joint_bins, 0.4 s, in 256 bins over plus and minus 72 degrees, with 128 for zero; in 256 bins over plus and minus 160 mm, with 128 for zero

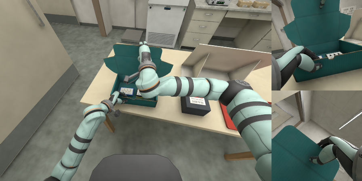R joints 72 37 -67 116 11 -108 126, 573 -24 1057, 86 9 -51, 51 -7 86, 24, tips 13 23 105, 17 65 106, 3 55 106. L joints 8 12 -21 124 28 -61 60, 455 53 843, 26 -62 -74, -96 -8 -27, 0, tips 13 -32 104, 18 -42 104, 7 -43 105. Torso joints 219. Base. Head 0 45. Camera 154 0 1332, 59 0 -81, 0 -100 0

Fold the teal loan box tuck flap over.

124 125 110 112 94 131 145 26 129 137 125 128 122 127 128 124 127 129 128 128 127 128 129 128 0 129 129 128 128 128 128 128 129 127 129 128 128 128 128 128
